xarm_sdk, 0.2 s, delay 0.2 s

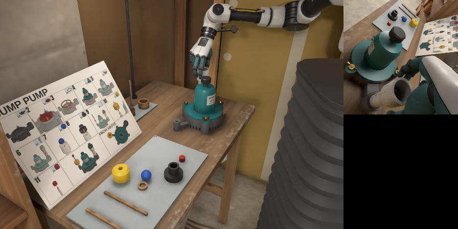R 390 -426 965, 0 0 -100, 44 90 0, 64, tips 14 7 124, 24 86 125, 6 87 125, -10 40 64, -21 39 57. Base. Camera 441 643 1410, 6 -85 -52, -100 -7 0
arm.set_servo_cartesian([389.5, -426.5, 965.2, 179.9, 0.3, 153.7])
arm.set_gripper_position(568)
arm.move_thumb(13.8, 7.4, 124.1)
arm.move_index(23.7, 86.4, 125.4)
arm.move_middle(5.7, 86.6, 125.1)
arm.move_ring(-9.7, 39.8, 63.6)
arm.move_little(-21.4, 39.1, 57.3)
base.move(0.0, 0.0, 0.0)

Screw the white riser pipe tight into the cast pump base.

arm.set_servo_cartesian([391.5, -423.9, 964.6, 180.1, 0.2, 188.2])
arm.set_gripper_position(340)
arm.move_thumb(15.5, 21.5, 124.1)
arm.move_index(23.7, 72.6, 125.4)
arm.move_middle(6.7, 72.9, 125.5)
arm.move_ring(-9.7, 39.9, 64.9)
arm.move_little(-21.4, 39.0, 59.8)
base.move(0.0, 0.1, 0.0)
